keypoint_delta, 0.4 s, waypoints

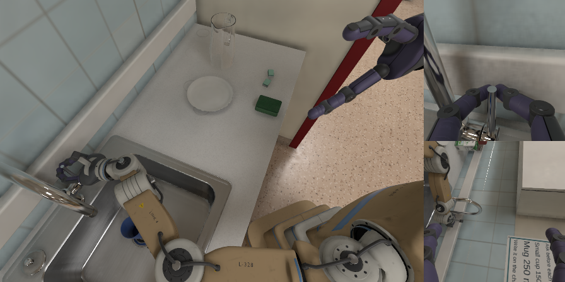R 155 208 208, -92 16 -36, -14 -99 -6, 126, tips 0 -74 146, 0 74 147. L -442 586 244, -96 26 15, 15 0 99, 0, tips 0 7 146, 0 -7 147. Camera 1636, -1 87 49, 100 1 0

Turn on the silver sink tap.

R500499500501502501499502500t500500500i500500500 L502501500500499498500499498t500496498i500506497
